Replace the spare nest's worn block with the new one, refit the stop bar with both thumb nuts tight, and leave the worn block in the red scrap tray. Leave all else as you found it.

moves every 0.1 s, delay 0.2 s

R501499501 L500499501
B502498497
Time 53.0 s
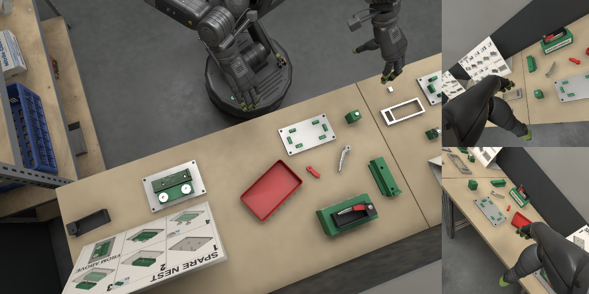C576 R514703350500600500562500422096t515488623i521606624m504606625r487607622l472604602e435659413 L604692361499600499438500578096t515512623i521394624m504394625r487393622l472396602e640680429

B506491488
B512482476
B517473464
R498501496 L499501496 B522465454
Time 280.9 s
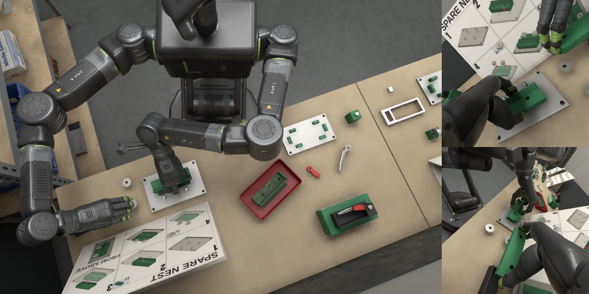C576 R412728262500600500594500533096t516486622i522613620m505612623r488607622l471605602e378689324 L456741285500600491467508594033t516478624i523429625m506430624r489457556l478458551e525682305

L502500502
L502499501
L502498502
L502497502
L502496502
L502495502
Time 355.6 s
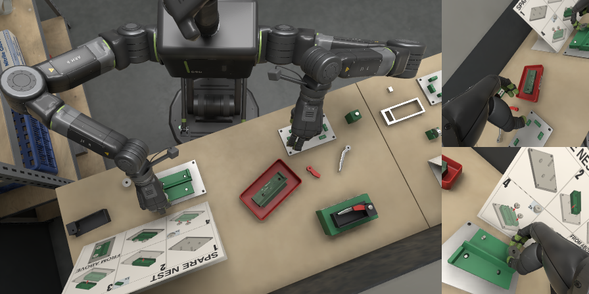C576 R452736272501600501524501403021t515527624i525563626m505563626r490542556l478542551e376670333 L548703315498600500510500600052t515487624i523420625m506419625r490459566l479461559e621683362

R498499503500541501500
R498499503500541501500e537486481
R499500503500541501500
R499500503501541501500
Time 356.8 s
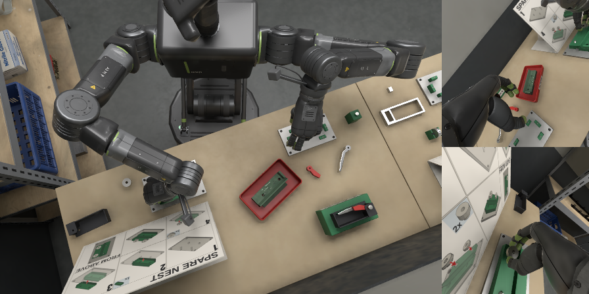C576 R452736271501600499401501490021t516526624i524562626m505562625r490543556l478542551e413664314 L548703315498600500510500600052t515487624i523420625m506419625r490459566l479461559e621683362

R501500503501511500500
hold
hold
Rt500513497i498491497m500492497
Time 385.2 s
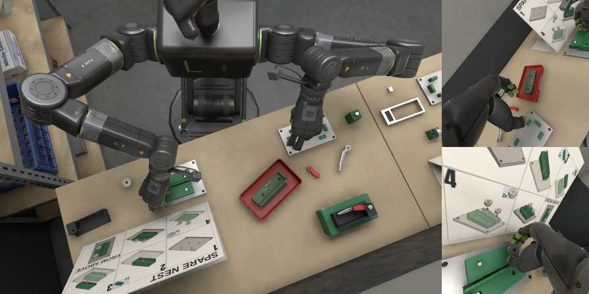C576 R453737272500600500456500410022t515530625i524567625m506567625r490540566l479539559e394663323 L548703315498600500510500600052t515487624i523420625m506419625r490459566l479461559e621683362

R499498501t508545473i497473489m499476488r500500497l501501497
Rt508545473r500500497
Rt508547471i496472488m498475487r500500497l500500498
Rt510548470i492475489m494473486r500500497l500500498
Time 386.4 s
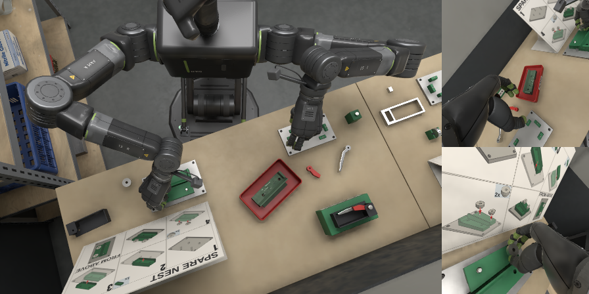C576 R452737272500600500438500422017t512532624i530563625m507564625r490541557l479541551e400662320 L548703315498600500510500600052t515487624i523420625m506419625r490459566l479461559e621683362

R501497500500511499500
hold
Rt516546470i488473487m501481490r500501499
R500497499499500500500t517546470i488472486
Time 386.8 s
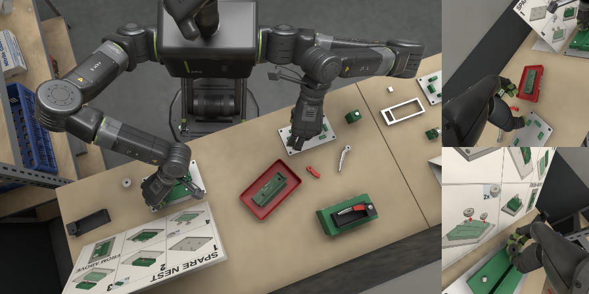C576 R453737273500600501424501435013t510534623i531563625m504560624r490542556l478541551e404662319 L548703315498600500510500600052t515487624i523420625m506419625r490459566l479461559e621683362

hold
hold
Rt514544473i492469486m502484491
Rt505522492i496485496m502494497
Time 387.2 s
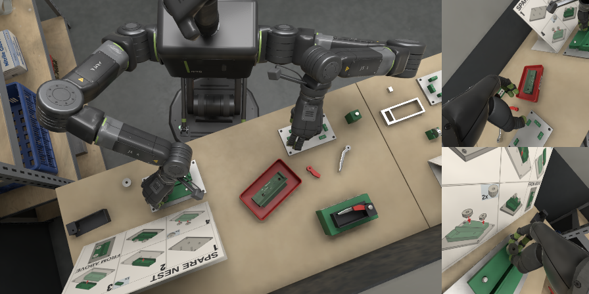C576 R453737273500600500423500436014t513533623i527566625m503558623r490543556l478541551e404662319 L548703315498600500510500600052t515487624i523420625m506419625r490459566l479461559e621683362

Rt497500500i501499500m500503501
Rt497499500i501500500m501505502
Rt498499499i500500499m500504500
Rt499499499i500501499m500503500
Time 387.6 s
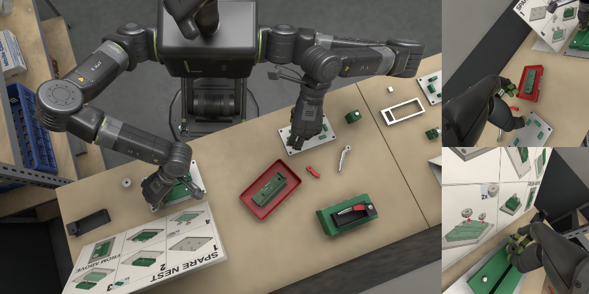C576 R453737273500600500423500436017t514531624i527568626m502557623r490543556l478541551e404662319 L548703315498600500510500600052t515487624i523420625m506419625r490459566l479461559e621683362

Rt500498499i500504499m500504500
Rt501490500i499508500m500512501r500498504l500500503
Rt502489501i497505500m503515501l500499503
Rt502494501i497501500m504511501r500498507l501498506
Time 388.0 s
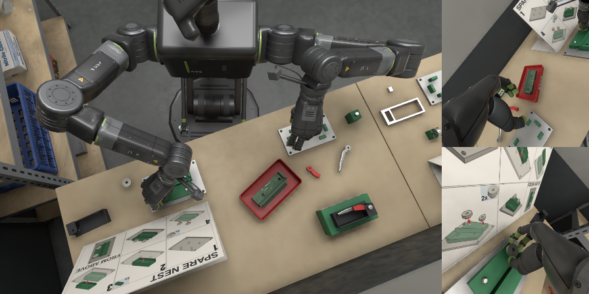C576 R453737272500600500423500436022t513529623i527569625m501562624r490543556l478541551e404662319 L548703315498600500510500600052t515487624i523420625m506419625r490459566l479461559e621683362

Rt501499501i498498501m504502501
R499499501500495500500i499498500m502497500r500500504l500500503
R499499501500489500500m501497500r500500502l500500502
R499499501500484500500r500500502l500500502
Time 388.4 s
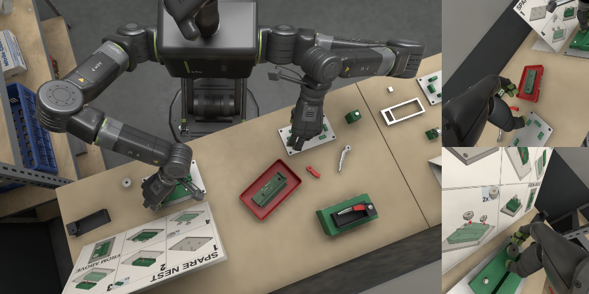C576 R453737272500600500424500436040t515520624i524574625m505576625r490540563l479539557e404662319 L548703315498600500510500600052t515487624i523420625m506419625r490459566l479461559e621683362

R499499501500481500500
R499499501500480499500r500500501e483500509
R499499501500481499500
R499499501500486500500
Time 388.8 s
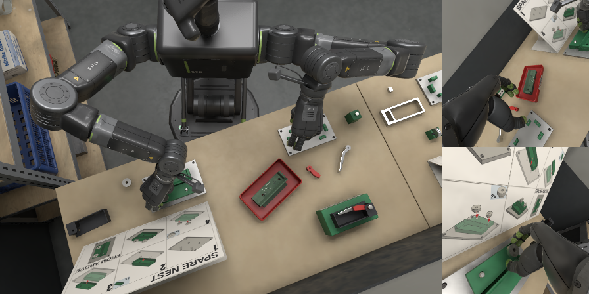C576 R453737272500600500441500419037t515520624i524572625m506573625r490540565l479539559e397662321 L548703315498600500510500600052t515487624i523420625m506419625r490459566l479461559e621683362

hold
Rt499500500
hold
hold
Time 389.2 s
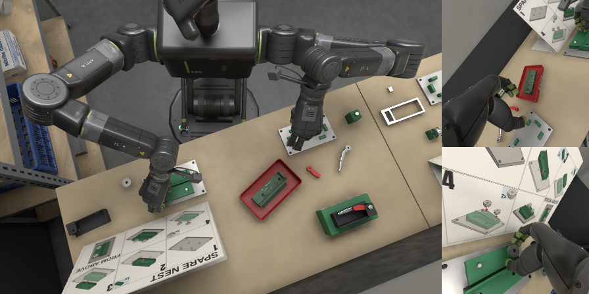C576 R453737272500600501454500411036t516521624i524572625m506573625r490540566l479539559e395662323 L548703315498600500510500600052t515487624i523420625m506419625r490459566l479461559e621683362

Rt498499500
Rt498501500m500499500
Rt499505500i500496500m500495500
hold
Rt500504500i500496500m500495500
R499499501t500504500i500496500m500501500
Rt500504500i500496500m500501500
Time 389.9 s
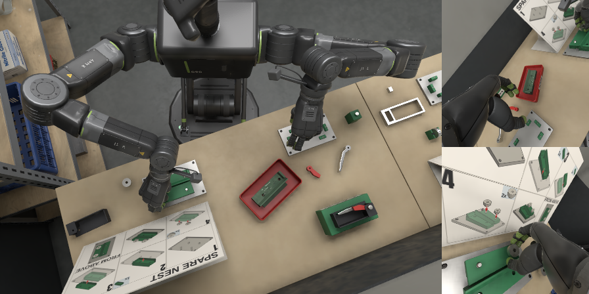C576 R453737272500600501454501411029t515526624i524569625m506569625r490540566l479539559e394662323 L548703315498600500510500600052t515487624i523420625m506419625r490459566l479461559e621683362

Rt500504500i500501500
Rt500507498i499497499m500496499
Rt501517494i498491497m500490497r500500497l500500498
Rt502518493i498489497m499489496
Rt502521492i498488497m499489496r500500497l501500497
Rt502522492r500500497
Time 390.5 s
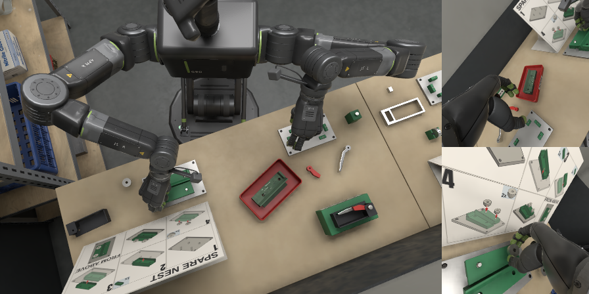C576 R453737272500600501454501411022t515531624i524567625m506568625r490540564l479539558e394662323 L548703315498600500510500600052t515487624i523420625m506419625r490459566l479461559e621683362

Ri499488497m500489496l501501498
Rr500500497l500500498
Rl500500498
Rr500501497l500500498
R499499501500501500500
R499499501500504500500r500501498l500501498
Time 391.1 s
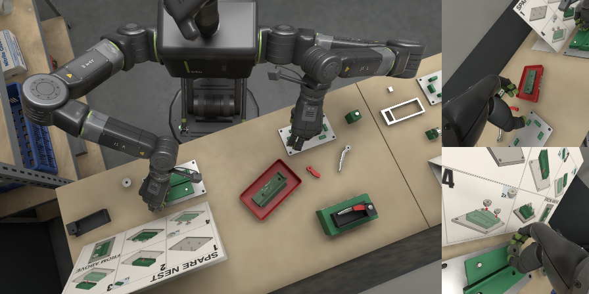C576 R453737272500600501454500411021t515531624i525566625m506567625r490540559l479540554e394662323 L548703315498600500510500600052t515487624i523420625m506419625r490459566l479461559e621683362

R499498501500509500500
R499498501500514500500
R499498501500518500500r499501499l500501499
R499498501500520500500
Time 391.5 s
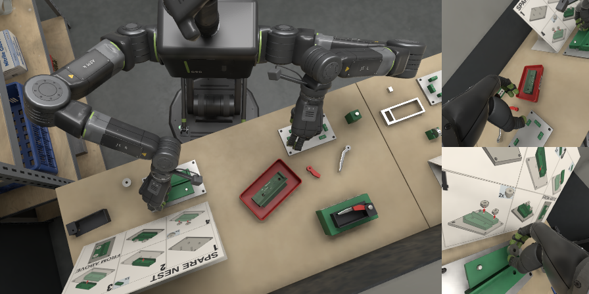C576 R453737272500600501447501415020t515531624i525566625m506566625r490541557l479541552e396662322 L548703315498600500510500600052t515487624i523420625m506419625r490459566l479461559e621683362

R499498501500519500500e517497494
R499498501500515500500
R499498502500511500500t505523491i497488496r500501499
Rt505526490i497486496m500488496
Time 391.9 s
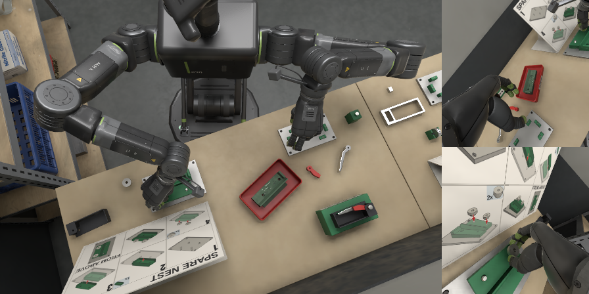C576 R453737272500600501427501432020t514531624i525566625m506566625r490542556l478542551e402662319 L548703315498600500510500600052t515487624i523420625m506419625r490459566l479461559e621684362

Rt506529488i496484495m500487495
Rt506531486i496483494m500485494
hold
hold
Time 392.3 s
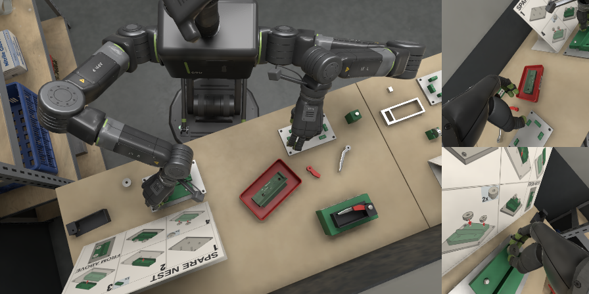C576 R453737272500600500422500437020t514531624i525566625m506566625r490543556l478542551e404662318 L548703315498600500510500600052t515487624i523420625m506419625r490459566l479461559e621684361

R498498501500503500500
R498499501500507500500
R498499501500512500500
R498498501500516500500
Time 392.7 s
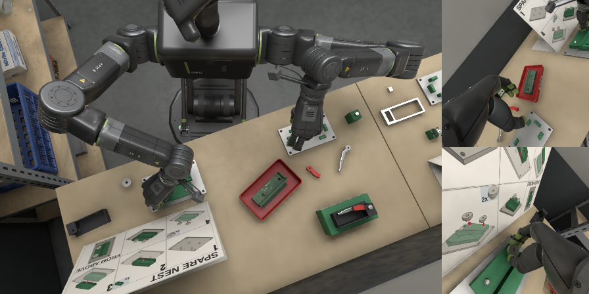C576 R453737272500600500421500439020t515531624i525566625m506566625r490543556l478542551e405662318 L548703315498600500510500600052t515487624i523420625m506419625r490459566l479461559e621684361

R498498501500519500500
R498498502500520500500
R498498502500518500500
R498499502500514500500
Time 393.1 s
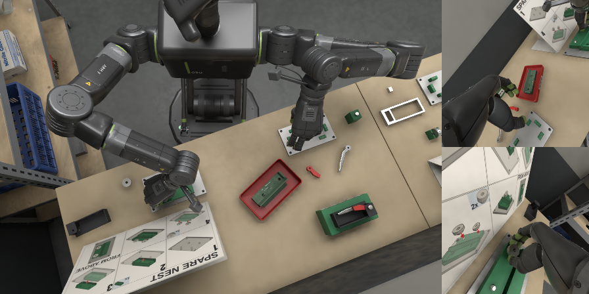C576 R453737271500600500409500458020t514531624i525566625m506566625r490543556l478542551e409663316 L548703315498600500510500600052t515487624i523420625m506419625r490459566l479461559e621684361

R498499503500509500500
Rt509531486m499486494e504498500
hold
hold
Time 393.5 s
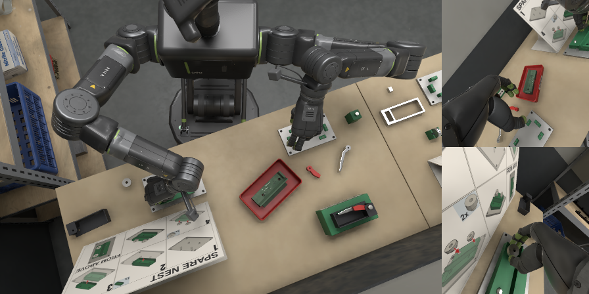C576 R453737272500600500403500474019t513531623i524566625m506565624r490543556l478542551e412663315 L548703315498600500510500600052t515487624i523420625m506419625r490459566l479461559e621684361

R498499501500504500500
R498499501500508500500t509531486i497482493m500489495
R498499501500514500500
R498499501501518500500
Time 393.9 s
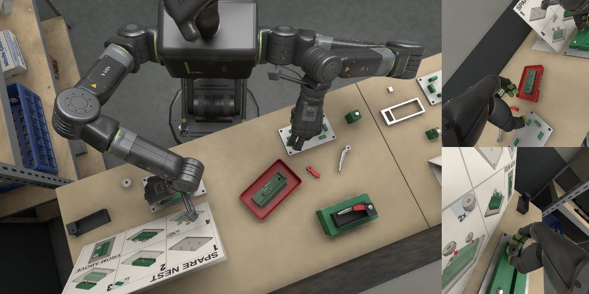C576 R453737272500600500402500479019t513531623i524566625m506564624r490543556l478542551e413663314 L548703315498600500510500600052t515487624i523420625m506419625r490459566l479461559e621684361

R498499501500520500500
R498499501500520500500
R498499501500516500500
R499499501500512500500t513532486
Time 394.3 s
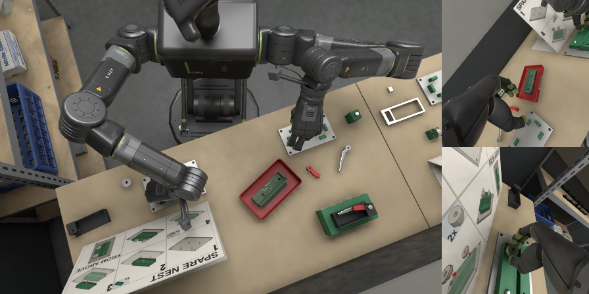C576 R453737271500600500400500501019t511531623i524565625m506564624r490543556l478542551e416665313 L548703315498600500510500600052t515487624i523420625m506419625r490459566l479461559e621684361

R499499501500507500500
hold
hold
Rt512525491i497487496m499491497
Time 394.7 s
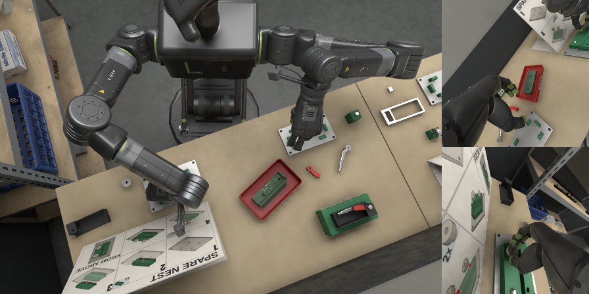C576 R453737271500600500401500515018t510531623i524565624m506565624r490543556l478542551e418667312 L548703315498600500510500600052t515487624i523420625m506419625r490459566l479461559e621684361

Rt504509498i499495499m500497499
Rt500499500i500501500m500501500
Rt500499500i500501500
Rt501499500i500502500m500502500
Rt501499500i500502500m500502500
Rt502493500i500506500m500506500r500499501l500499501
Rt504491500i500506500r500499502l500500503
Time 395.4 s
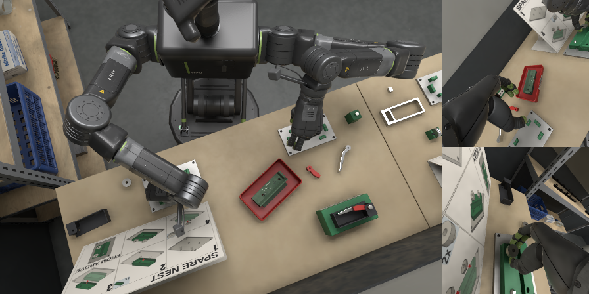C576 R453737271500600500401500515023t510529624i525567625m506566624r490543556l478542551e418667312 L548703315498600500510500600052t515487624i523420625m506419625r490459566l479461559e621684361

Rt504493500i499504500m500503501r500498506l500499503
Rt503498500i499500500m500503501r500499504l501498506
R499499501500499499500t501500501m500503502
R499498502500493499500r500500502l500500503
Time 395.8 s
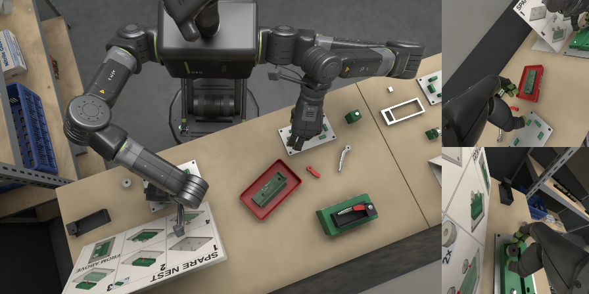C576 R453737271500600500401500515036t513521624i524573625m506571624r490541559l478541554e418667312 L548703315498600500510500600052t515487624i523420625m506419625r490459566l479461559e621684361

R499498502500484500500m500503501l500500502e495492505
R499498502500470500500t501501500m500503501r500500502
R499498502500460500500r500500502
R498498501500454499500m500499500r500500502
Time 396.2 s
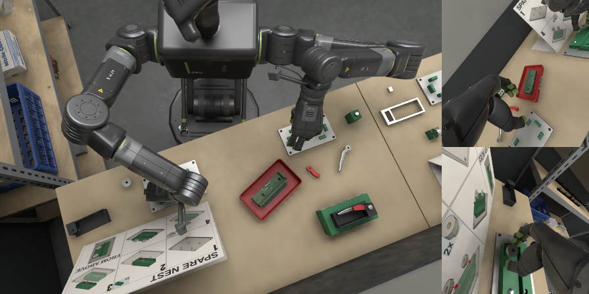C576 R453737271500600500400500500037t514521625i524572625m506573626r490541563l478539559e416664313 L548703315498600500510500600052t515487624i523420625m506419625r490459566l479461559e621683361

R499498501499453499500r500500502e469492514
R499499501499454500500
R500499501499455500500r500500501
R499501501500464500500
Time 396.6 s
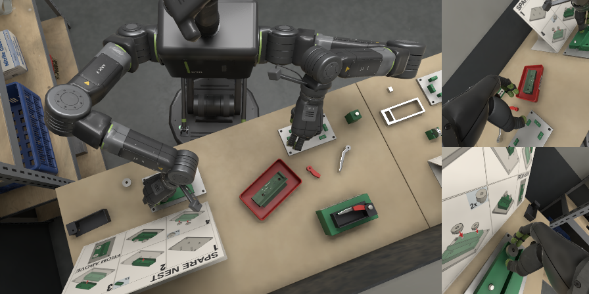C576 R453736272501600501415501447037t515521625i524572625m506573626r490541565l478539559e406662317 L548703315498600501510500600052t515487624i523420625m506419625r490459566l479461559e621683362

R499500501500475499500e479502511
R499500501500487500500
R500500501500495500500
Rt498498500
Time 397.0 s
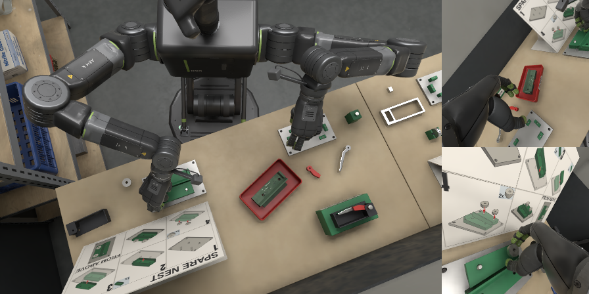C576 R453737272500600500452500412036t516522624i524572625m506573626r490541566l478539559e395663323 L548703315498600501510500600052t515487624i523420625m506419625r490459566l479461559e621683362

R499500502t498498500
Rt498498500
Rt499504500i500497500m500494499
hold
Rt499504500i500497500m500494499
